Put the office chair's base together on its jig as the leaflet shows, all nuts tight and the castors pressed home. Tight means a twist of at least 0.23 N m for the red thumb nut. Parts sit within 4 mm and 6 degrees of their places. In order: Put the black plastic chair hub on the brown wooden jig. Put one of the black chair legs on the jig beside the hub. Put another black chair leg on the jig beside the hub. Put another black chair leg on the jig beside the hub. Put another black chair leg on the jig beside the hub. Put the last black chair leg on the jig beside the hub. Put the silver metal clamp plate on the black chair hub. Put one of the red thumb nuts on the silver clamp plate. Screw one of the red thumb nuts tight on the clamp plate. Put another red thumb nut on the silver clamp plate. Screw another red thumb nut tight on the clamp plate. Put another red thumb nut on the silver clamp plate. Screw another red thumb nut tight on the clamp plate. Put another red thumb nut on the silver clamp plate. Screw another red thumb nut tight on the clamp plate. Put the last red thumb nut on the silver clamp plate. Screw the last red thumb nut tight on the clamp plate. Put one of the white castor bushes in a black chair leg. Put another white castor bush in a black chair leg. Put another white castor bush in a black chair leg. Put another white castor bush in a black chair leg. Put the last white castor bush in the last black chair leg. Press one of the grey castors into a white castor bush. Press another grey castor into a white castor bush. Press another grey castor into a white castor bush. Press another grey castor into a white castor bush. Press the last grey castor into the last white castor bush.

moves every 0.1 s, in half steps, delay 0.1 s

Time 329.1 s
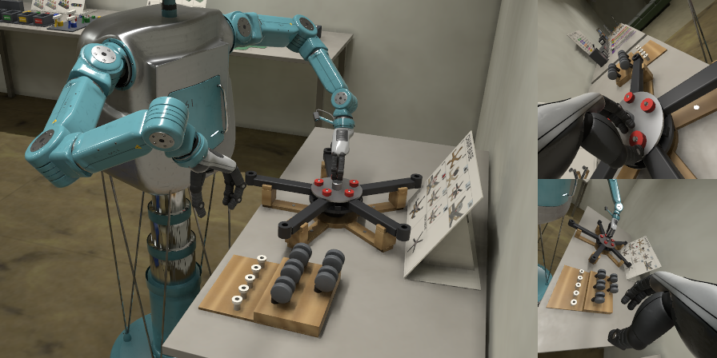C526 R478635503500600500577500564046t515516625i523577625m506577626e404615513 L555699667501600498507502600027t516473623i523432625m506431624e525611739

Lt499508502
Li501495501
hold
hold
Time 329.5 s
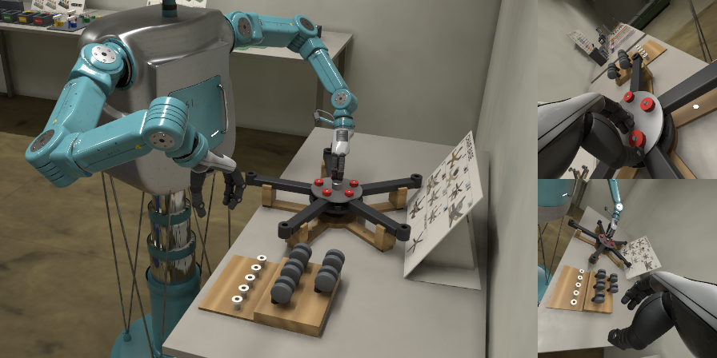C526 R478635503500600500577500564046t515516625i523577625m506577626e404616513 L555699666501600498507502600035t515479624i524428625m506430624e525611739

L493520503507502505500m500498501
L491524506t500495500i500503500m500501501
Lt500493500i500505500m500502501
Li500505500
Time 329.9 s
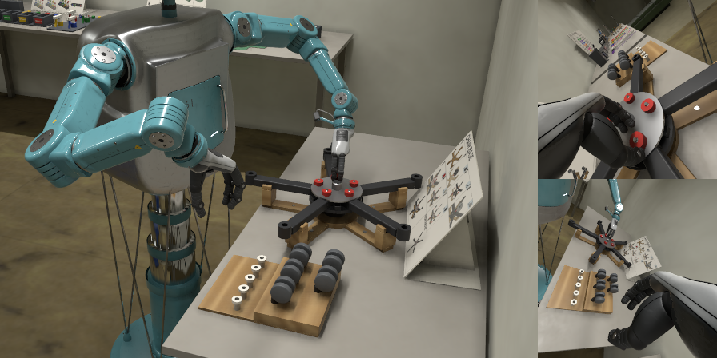C526 R478635503500600500577500564046t515516625i523577625m506577626e404615513 L555699666501600498507502600034t515478625i524430625m506429624e525611739

Lt500493500i500505500m500502502
Lt500493499i500505500m500502501
Lt499493499i500505500m500502501
Lt499493499i500505500m500503501
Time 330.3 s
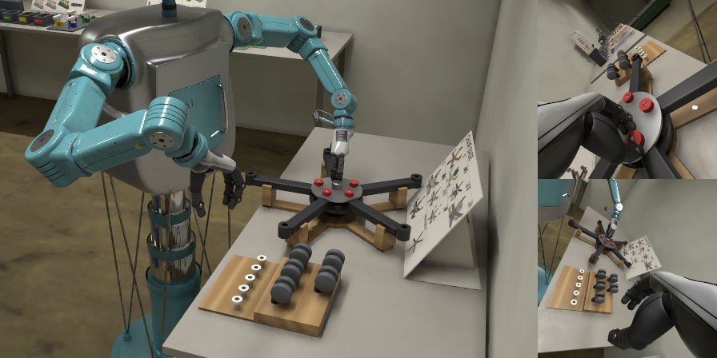C526 R478635503500600500577500564046t515516625i523577625m506577626e404616513 L555699667501600498507502600024t516474625i524436625m506433624e525611739

Li500505500
L498514500504506501500t500494500i500506500m501503501
L498512498504536501500t500498499i499506499m501504500
L498512498504568501500i499507499m500505500
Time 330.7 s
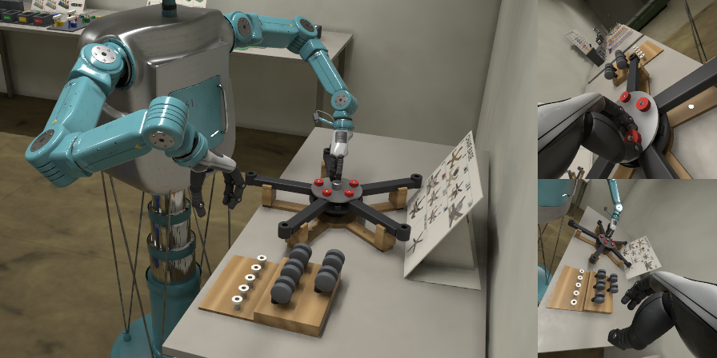C526 R478635503500600500577500564046t515516625i523577625m506577626e404616513 L554700667500600499508501600018t515471625i525440626m506436625e525612739

L498510498502586502500i499507499m500505500
L500510500500590502500t498498499m500505500
L500508500500590500500i499506500m500505500
L500508500500584500500t497498500i499501500m500503500e529534441
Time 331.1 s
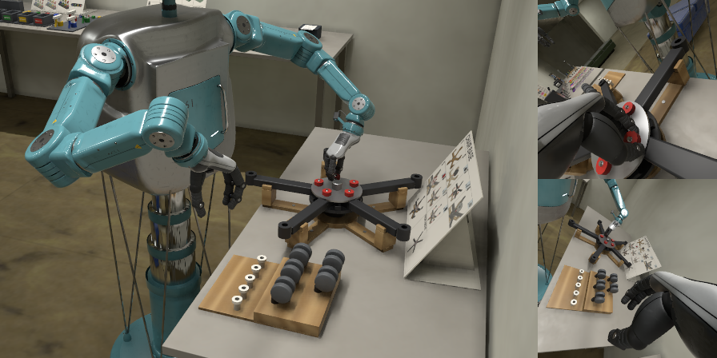C526 R478635503500600500577500564046t515516625i523577625m506577626e404615513 L553701667499600500565500576016t517474625i525445626m506442626e529621731

L498508502500554502500t500486497i498507497m500505497
Lt501474493i496514494m500510495
Lt502467488i495517492m500514493
Li495516492
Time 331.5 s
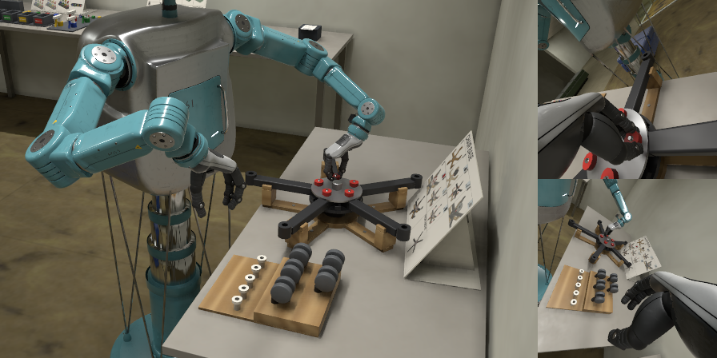C526 R478635503500600500577500564046t515516625i523577625m506577626e404616513 L553701667499600501585501552010t516471625i525447626m505446624e533625723

L498508500500506500500i496517492
L498506500500524500500t502468488i497519492m499513494
L496508503500546500500i495518492
L496508503500558500500m499512494
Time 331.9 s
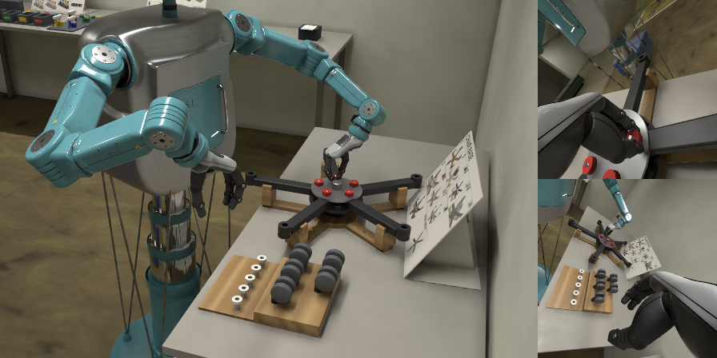C526 R478635503500600500577500564046t515516625i523577625m506577626e404616513 L553701667499600501591501542009t518471625i524446627m506448624e534626722

L496506503500556500500t500467487i496520492
L496506503500536500500
L497508505t496467487m499509495
Lt495466487i490517493m499509496
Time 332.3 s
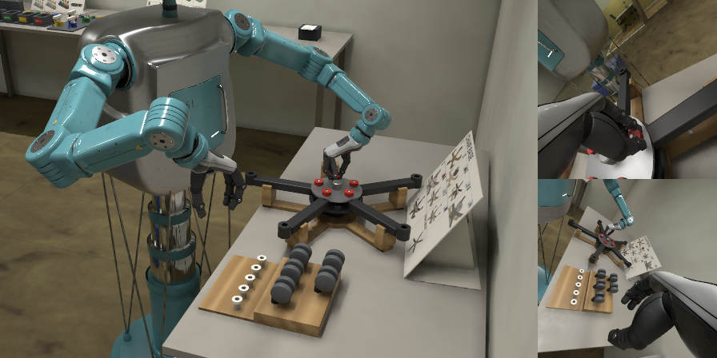C526 R478635503500600500577500564046t515516625i523577625m506577626e404616513 L553701667499600501599501514005t524470625i530447626m506453622e537628715

Li489519492
Lt497472489i491515494
L490508502t493482493i493508496m502504497
Lt492501499i495495499m502491500
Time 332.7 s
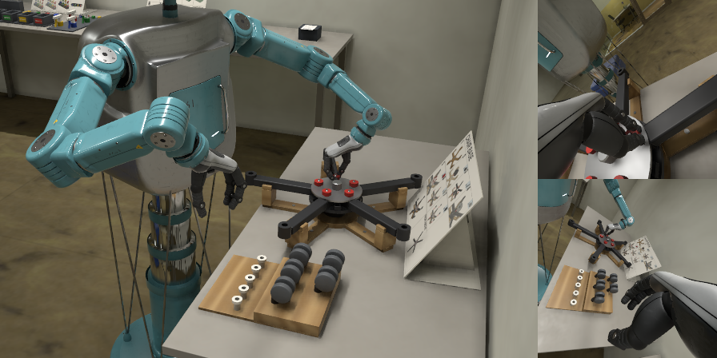C526 R479635503500600500577500564046t515516625i523577625m506577626e404616513 L554701667500600501599500513000t526464624i529447627m503450625e537628715

Lt490514500i496484499m502481500
Lt490515501i497485499m501483500
Lt492511500i497489499m503485500
Lt496504500i499493500m502493500
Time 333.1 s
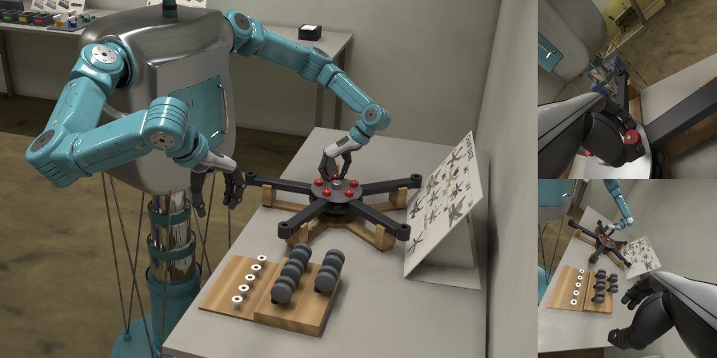C526 R478635503500600500577500564046t515516625i523577625m506577626e404616513 L553701667499600501599501513026t518475624i525434626m504434625e536628715

Lt499501500m501497500
L500506500500488500500i500499500
L502504500498446500500
L502502502498406500500t501499500
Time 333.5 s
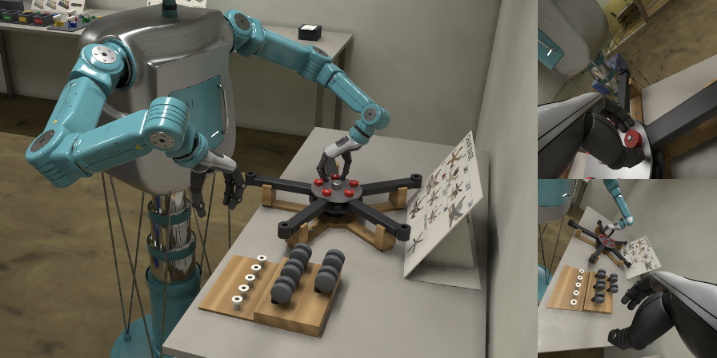C526 R478635503500600500577500564046t515516625i523577625m506577626e404616513 L553701667500600501599500515037t514479624i524427625m506427625e536628716

L502502502498386500500e466462578
L502502500498384500500
L504502497500384500500
L505500495498398500500
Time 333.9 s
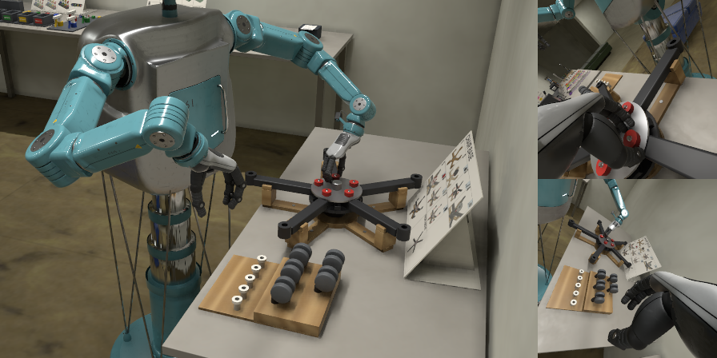C526 R478635503500600500577500564046t515516625i523577625m506577626e404615513 L553701667500600501554499584036t515479624i524428625m506427625e530621730

L506500497498438498500
L507504497498476498500
hold
hold
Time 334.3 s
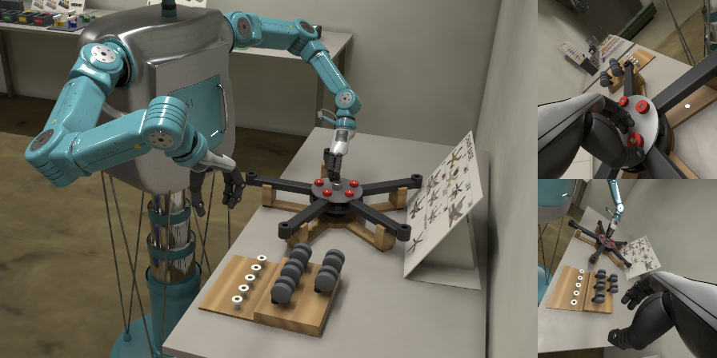C526 R478635503500600500577500564046t515516625i523577625m506577626e404615513 L554698666500600498520502598035t515479624i524427625m506430623e526613738

Lm500498502
hold
L499520506
L502526508509500502500
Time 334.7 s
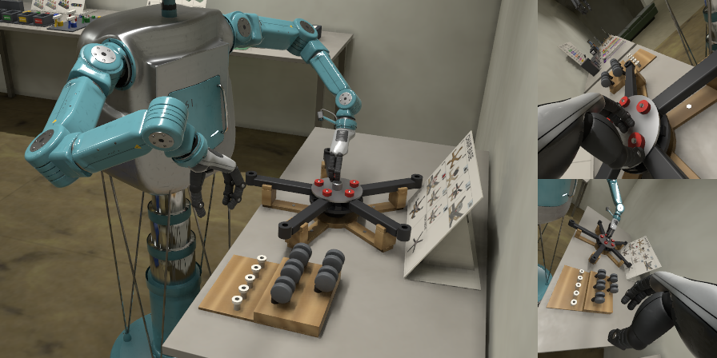C526 R478635503500600500577500564046t515516625i523577625m506577626e404616513 L554698666500600497519503598036t515479624i524427625m506428623e526613738

L502530510511500502500t500496500i500504500m500501502
L500528510511500502500t500495500i500505500m500501502
Lt500495500i500505500m500501502
Lt500494500i500505500m500501502
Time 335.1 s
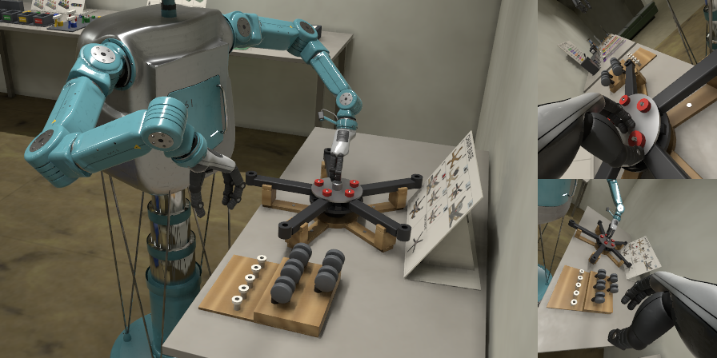C526 R478635503500600500577500564046t515516625i523577625m506577626e404615513 L555699666500600498519502598031t515476625i524431625m506430623e526614738

Lt500494500i500505500m500501502
L496528509t500493499i500505500m500501502
Lt499493499i500505500m500502502
Li500506500m500502502
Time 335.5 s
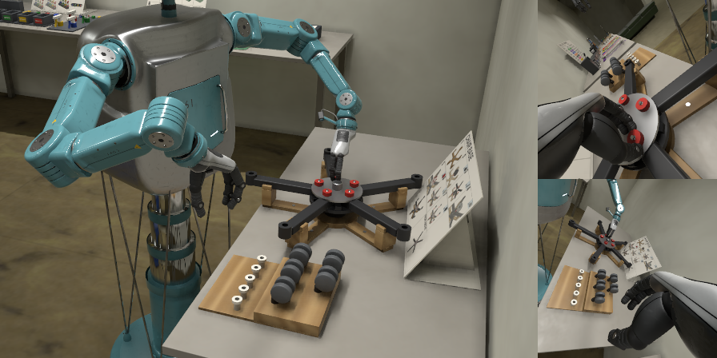C526 R478635503500600500577500564046t515516625i523577625m506577626e404616513 L555699667500600498519502598023t516472625i524436626m506432624e526614738

L499524504509508502500t500495499i499507499m500502501
L498518502508530500500t500495499i499507499m500504500
L498516502506552501500t500495500m500505500
L498516502504564501500i499502499m500504500
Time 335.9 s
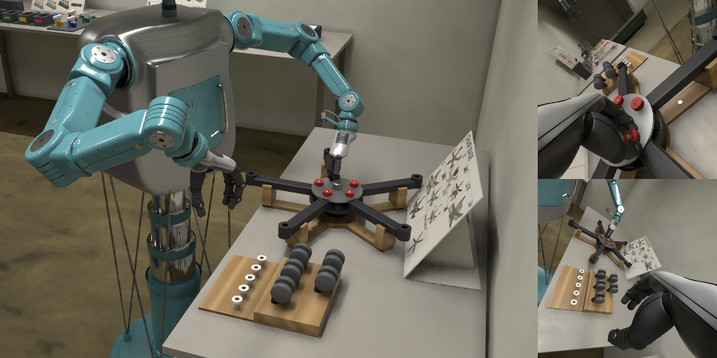C526 R478635503500600500577500564046t515516625i523577625m506577626e404616513 L554701667500600500532500595016t516470625i524441626m506437625e527616737

L500516502504566501500t499500500m500505500
L501516504502564502500m500506499e524532455
L500516502500558502500m501503500
L500514502500534500500t499488497i499504499m500503498
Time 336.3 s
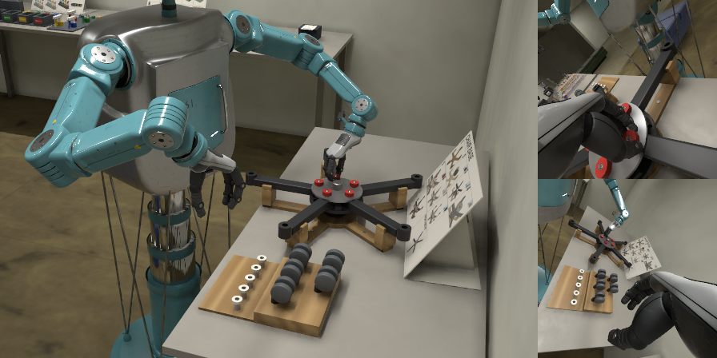C526 R478635503500600500577500564046t515516625i523577625m506577626e404616513 L554701668499600502571499571014t517470625i524441625m506440626e531622729

L500514502500512500500t500477493i498509497m500508496
Lt501469488i497513495m499513494
hold
L499512496500512502500m500514494
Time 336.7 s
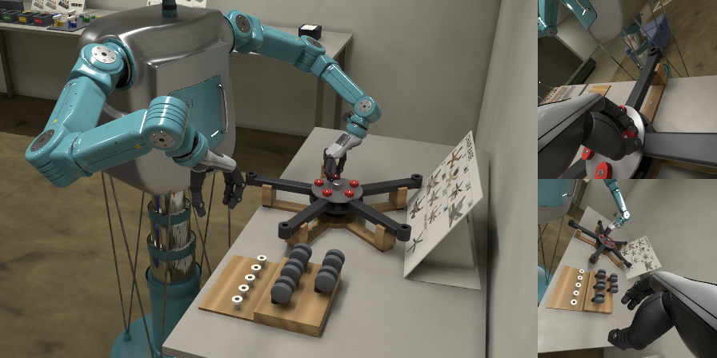C526 R478635504500600500577500564046t515516625i523577625m506577626e404616513 L554701668500600502578499563006t519464624i523447623m505439625e532624726

L501514494500546502500i498507497
L500514492498566502500t498476489
L506512491498546502500t495485493i498509496
L507514493500518500500t494492497
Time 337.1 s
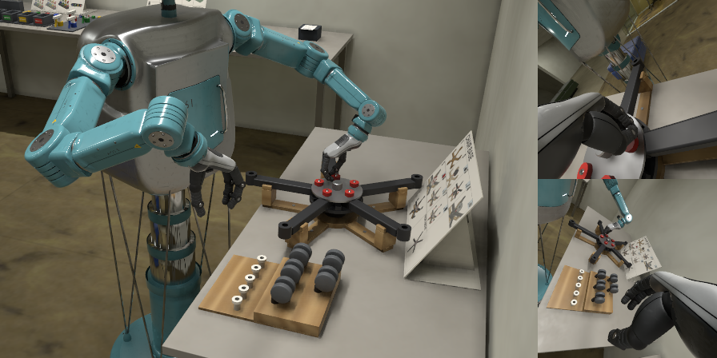C526 R478635503500600500577500564046t515516625i523577625m506577626e404616513 L553701668499600502593500536000t523445616i524442625m505444623e534626721

Lt496497499
Lt500498500i496513496
Lt501499500m500505499
L511508506
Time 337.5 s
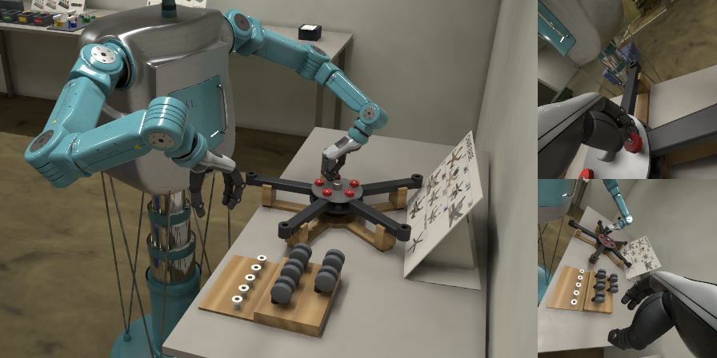C526 R478635503500600500577500564046t515516625i523577625m506577626e404616513 L552702667498600502595501533000t516440614i524450622m505451620e535628718

L512508508t501508503i499501499m501498501
L511508514t500525508i500490502m502487503
Lt499535510i501481503m502479504
Lt499536509i499483502m502480503
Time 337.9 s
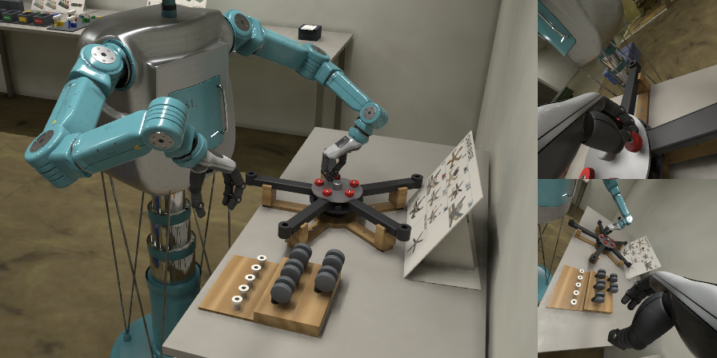C526 R478635503500600500577500564046t515516625i523577625m506577626e404616513 L552701667498600502594501533000t517444615i525443624m505443623e535628719

Lt499537509i499488501
Lt499537509
Lt500536510
Li500499500m499497501
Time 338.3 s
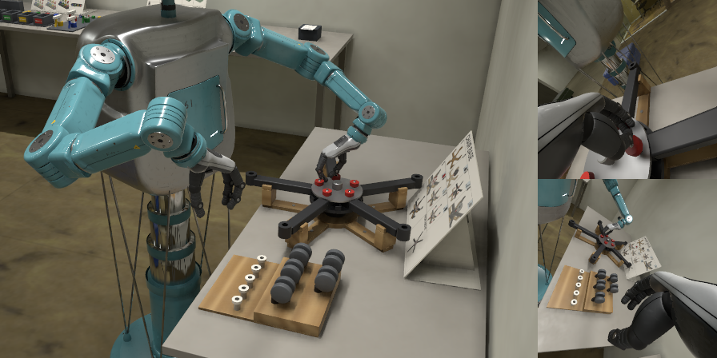C526 R478635503500600500577500564046t515516625i523577625m506577626e404616513 L551701667498600502595501532005t515449615i524428625m507429624e535627719

Lt500538510
Lt500542510m499498501
Lt501549510
Lt501555508
Lt502560507m499496501
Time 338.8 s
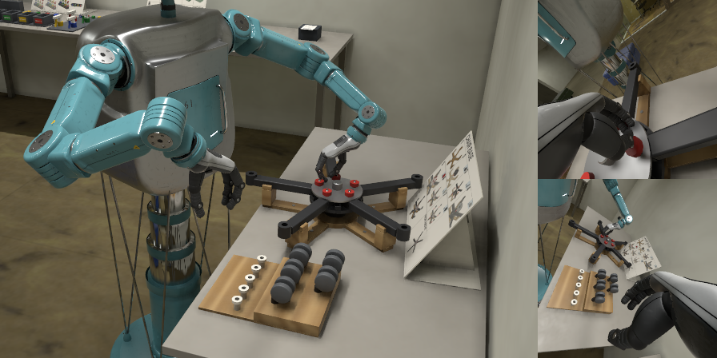C526 R478635503500600500577500564046t515516625i523577625m506577626e404616513 L551701667498600502595501532006t516450615i524428625m507430625e535627719

Lt503562505m499495502
Lt501561505m499493502
L533516514501478496500t502561504m499491503
L543514512501446494500t504561503m499490502
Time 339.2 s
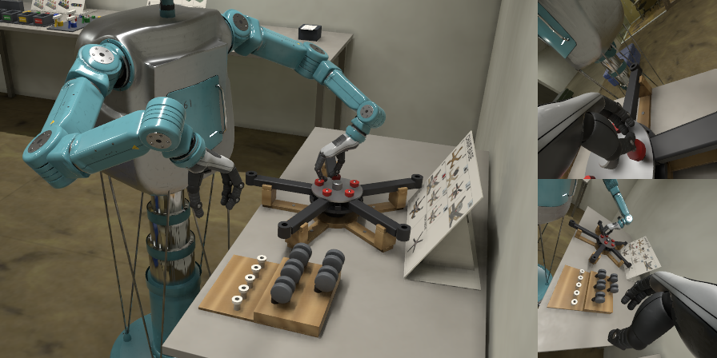C526 R477635503500600500577500564046t515516625i523577625m506577626e404616513 L550700667498600501595502532009t516454618i524428625m506433624e535627720

L547514511498442492500t504562503m499490502
L547514509500464492500m498490502
Lt504565502m498488503
Lt502565502m498490502
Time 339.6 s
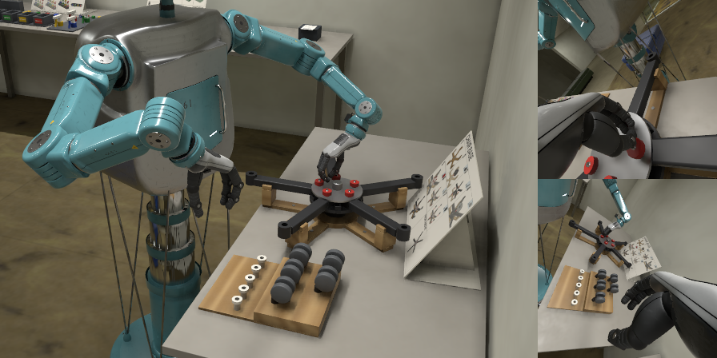C526 R477635503500600500577500564046t515516625i523577625m506577626e404616513 L551700665497600499582503557008t521451619i524428625m507430625e532626724

Lt501565502m498490502
Lt498564503
L534514528t496564503m500497501
L539514533t494563503m500499500
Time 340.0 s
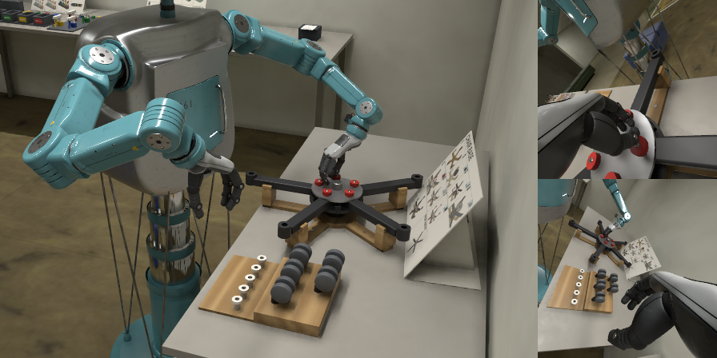C526 R477635503500600500577500564046t515516625i523577625m506577626e404616513 L552700664498600500581502559012t526452618i524428625m505422627e533626724

L547516542502498491500t491556505i500501500m501498500
L549516544504498489500t490526508i500505500m502506499
L507504505500500500500t491526508i500502500m501508499
L502502502t490541510m501511499
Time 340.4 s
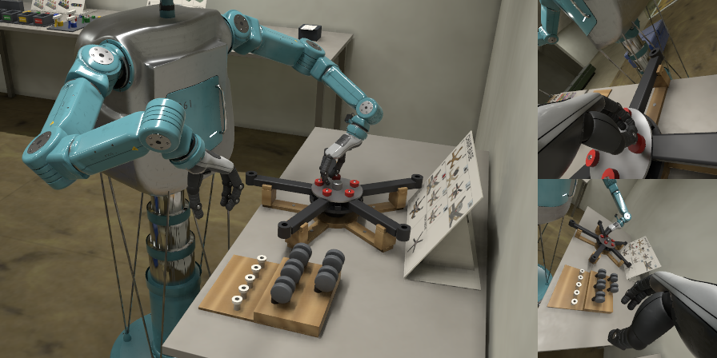C526 R477635503500600500577500564046t515516625i523577625m506577626e404616513 L553700665498600499581502559009t524447616i524428625m504419627e532626724

Lt489543508i500498500m501505499
L513508504500500498500t487544506m501502499
Lt486548505m502501500
Lt485543505i500501500
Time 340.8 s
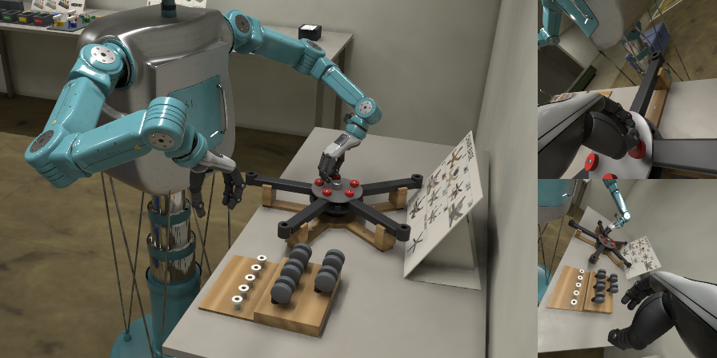C526 R478635503500600500577500564046t515516625i523577625m506577626e405616513 L551700665496600499580503559009t523454618i524429625m505431625e532626725

L522504508t491522507i500505500m501502501
L524498510t492520506i500502500m500499501
L524492510501500494500m500497501
L520484506500500490500t490525506i500501500m500499500
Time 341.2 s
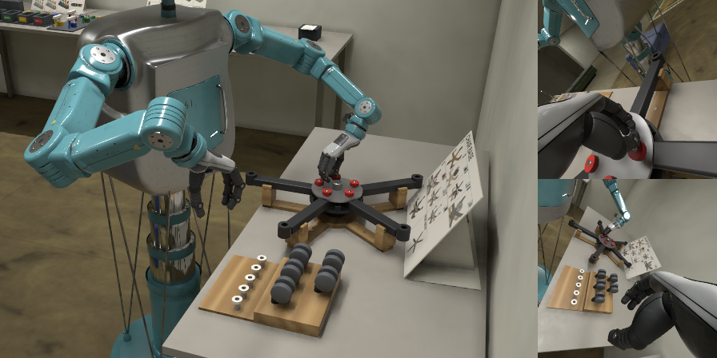C526 R478635503500600500577500564046t515516625i523577625m506577626e404616513 L551700665496600499580504559008t522455619i524432625m507433625e532626725

L522478508500500488500t489536506i500495500m500493500
L519482513t489540504i500494500
L521492514t491541502
L512494512t500507500
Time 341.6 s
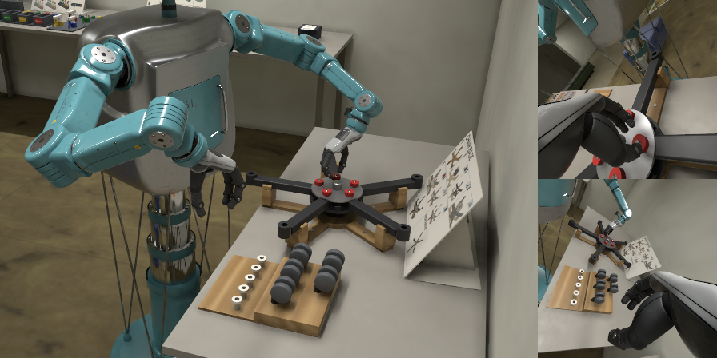C526 R478635503500600500577500564046t515516625i523577625m506577626e404616513 L554696667502600500580499559039t513482625i524428625m507427625e532622727

L508496509t504490500
Lt505485501
Lt503490500
hold
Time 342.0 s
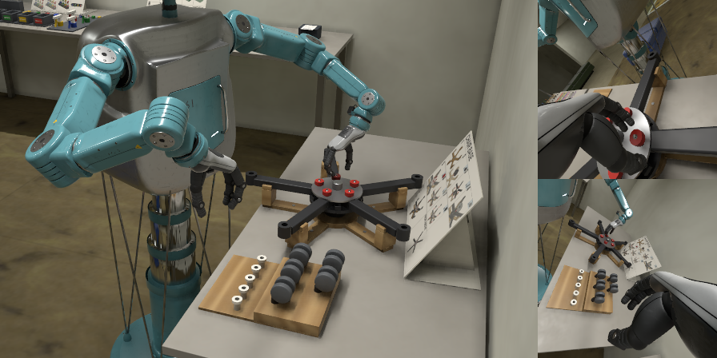C526 R478635503500600500577500564046t515516625i523577625m506577626e404616513 L556695669502600499581499559045t514485624i524426625m507426625e532622727

hold
hold
L493502493500500502500
L487506486
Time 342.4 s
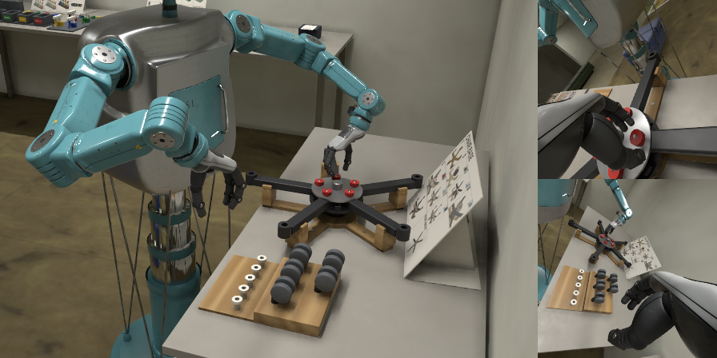C526 R478635503500600500577500564046t515516625i523577625m506577626e404616513 L556695668502600499581499559040t515481624i524426625m507426625e532622727

L490512490502500502500
L495516497
L500518500
L500518502
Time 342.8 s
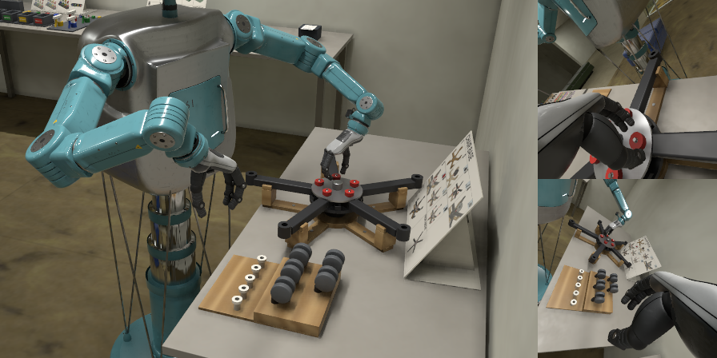C526 R478635503500600500577500564046t515516625i523577625m506577626e404616513 L554698667501600501581499559040t515481624i524426625m507426625e532624726

L500512500
hold
hold
hold
L500500502498488500500i500501500m500501500
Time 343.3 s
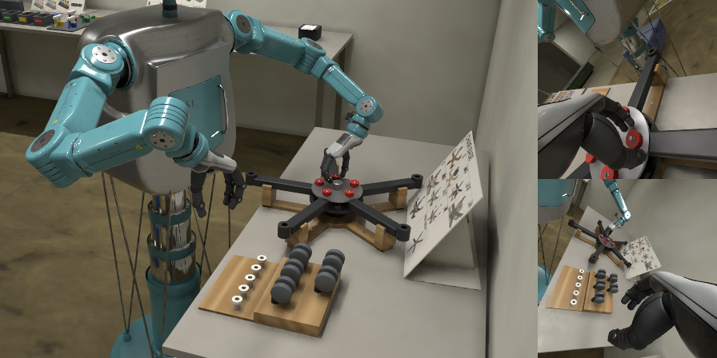C526 R478635503500600500577500564046t515516625i523577625m506577626e404616513 L554700667500600500581499559040t515481624i524426625m507426625e532625726

L502500502498478502500t501494499i499504499m500503499
Lt500499500i500503500m500502500
L500500500500494500500t500496500i500505500m500505500
Lt500497500
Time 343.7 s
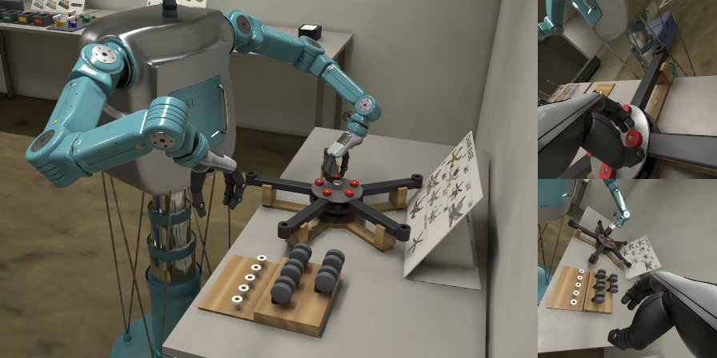C526 R478635503500600500577500564046t515516625i523577625m506577626e404616513 L554700667500600500575500567035t515478624i524429625m507428625e531624727

Lt500496500i500505500m500505500
L500500500t500496500i500505500m500505500
Lt500502500i500505500m500505500
Lt500502500i500505500m500505500
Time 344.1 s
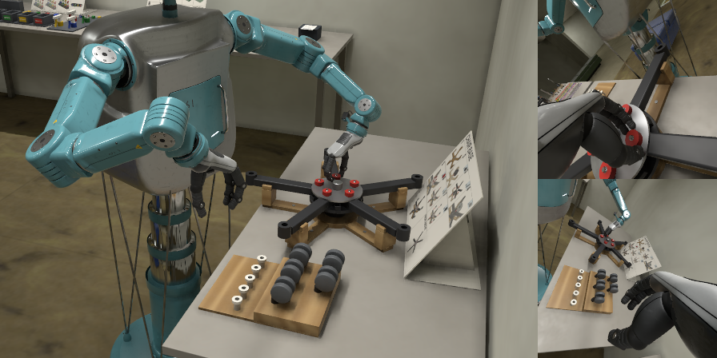C526 R478635503500600500577500564046t515516625i523577625m506577626e404616513 L554700667500600500574500567027t515476624i524434625m507433625e531624728

Li500505500m500505500
Li500505500m500505500
Li499500500m500505500
Lt501491498i499504498m499503498
Lt502480495i498509497m499507496
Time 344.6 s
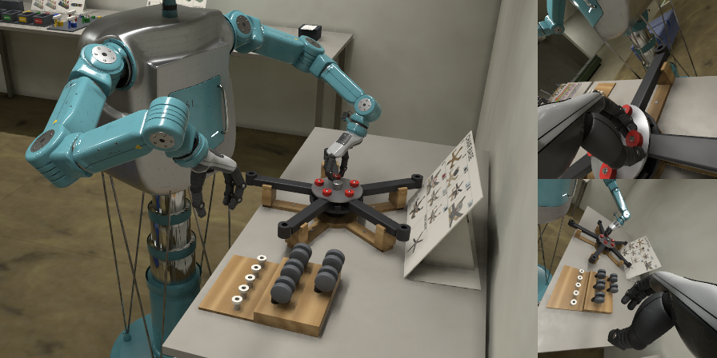C526 R478635503500600500577500564046t515516625i523577625m506577626e404616513 L554700667500600500574500567023t515478624i524439626m507440626e531624728

Lt502475493i498512496m499510495
L500500500500504500500m500511495
L500500500500522500500t501477493i498513495m500512494
L500500500500540500500m499512495
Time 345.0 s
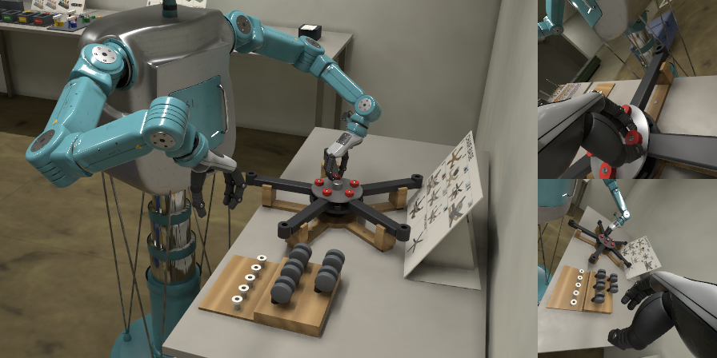C526 R478635503500600500577500564046t515516625i523577625m506577626e404616513 L554700667500600500576500565019t516474624i524440625m507440625e531624727

L500500502500550500500t500474492i498514495m499513495
L498500502500550500500t499473491i497515495
L499500504500532500500
Li498516494m499509495
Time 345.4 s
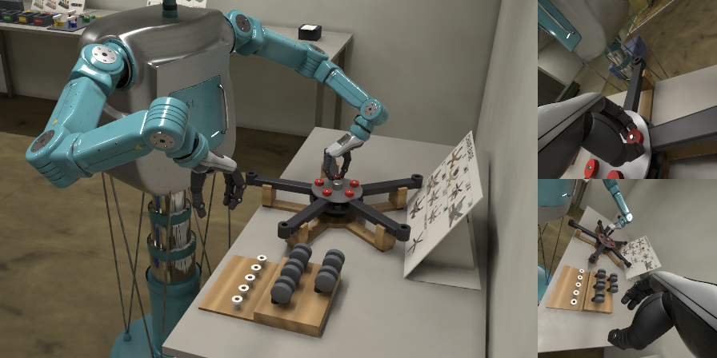C526 R478635503500600500577500564046t515516625i523577625m506577626e404616513 L554700666500600499593501537018t518474624i523439626m506443625e534627721

L499502504502504500500
hold
hold
L499500506500538500500t497474491e512498479
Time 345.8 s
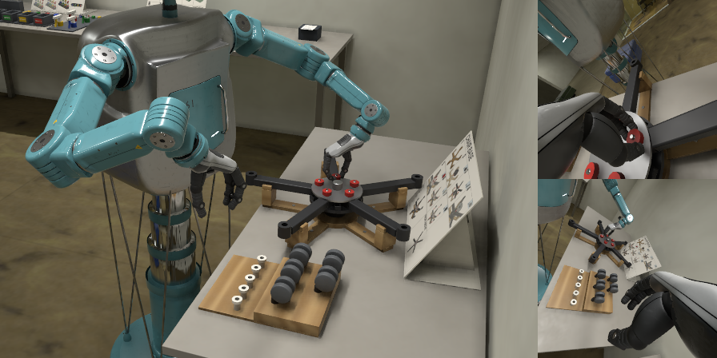C526 R478635503500600500577500564046t515516625i523577625m506577626e404616513 L554700667500600499594500534017t518473624i525439626m506443624e534628720

L498500509500570500500
L500500508502556500500
L499498506502524500500
Lt494475491i495517493
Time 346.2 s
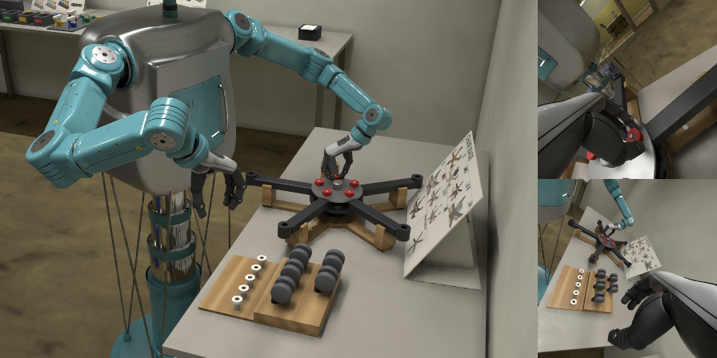C526 R478635503500600500577500564046t515516625i523577625m506577626e404616513 L554700667500600499600500502016t520472624i526439626m505444624e537628714

hold
L500498508502506500500
L500498508500528500500t492475491i497518493
L500500510500548500500
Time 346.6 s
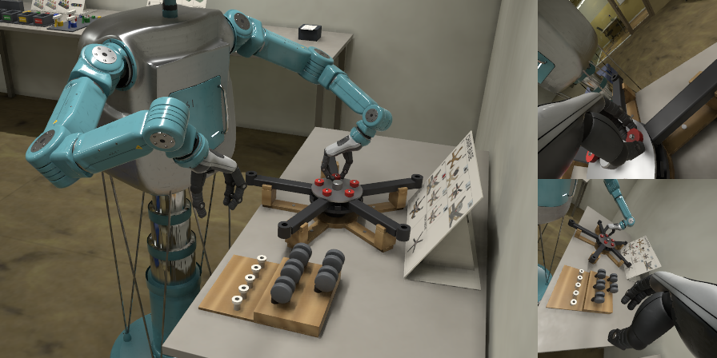C526 R478635503500600500577500564046t515516625i523577625m506577626e404616513 L554700667500600499600500497016t520472624i523438626m505444624e537629714

L500498510502538500500
hold
Lt490475491m501507497
hold
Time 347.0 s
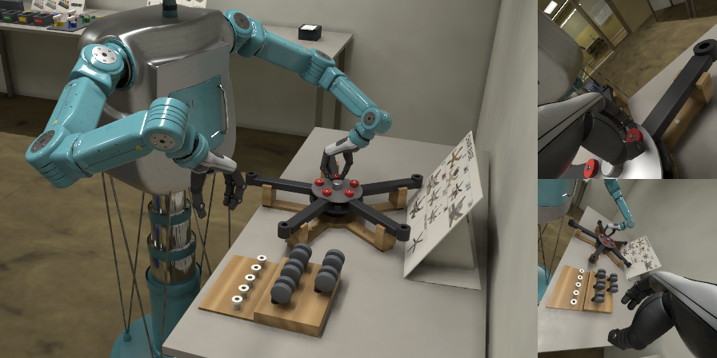C526 R478635503500600500577500564046t515516625i523577625m506577626e404616513 L554700667500600499597500477016t520472624i524438626m505444624e538629710

L502500512502506500500
L503500514502530500500
L503500514502550500500t489475490
L503500514502540500500
Lt488475490
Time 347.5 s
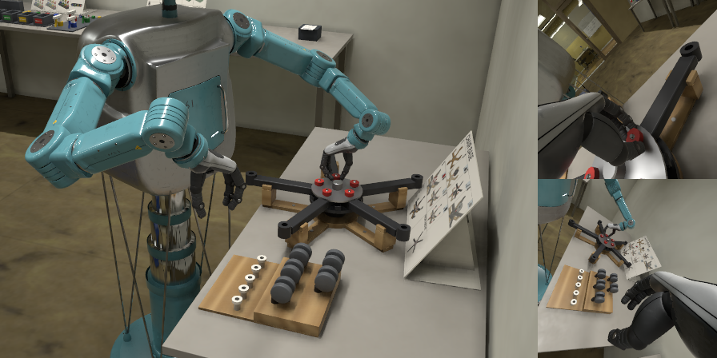C526 R478635503500600500577500564046t515516625i523577625m506577626e404616513 L554700667500600499592500460016t520472624i524438626m505444624e539630708

hold
hold
L505500515502540498500e509488494
L507500515502574498500e516476487
